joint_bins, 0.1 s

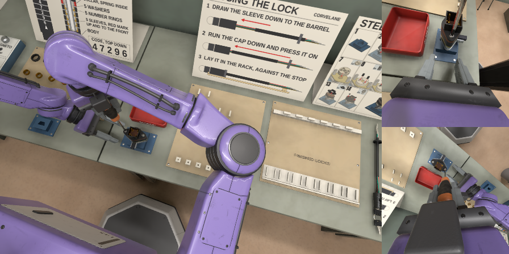R joints 94 6 106 94 -35 -134 -89, 394 71 234, 0 0 -100, -74 67 0, 30. L joints 129 41 14 124 42 -24 45, 392 112 33, 6 -76 -64, -100 -8 0, 50. Torso joints 706. Base. Camera 218 -217 787, 34 13 -93, 34 -94 0

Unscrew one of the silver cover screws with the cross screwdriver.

136 129 119 128 128 139 167 0 127 128 128 127 128 128 128 135 128 128 128 128
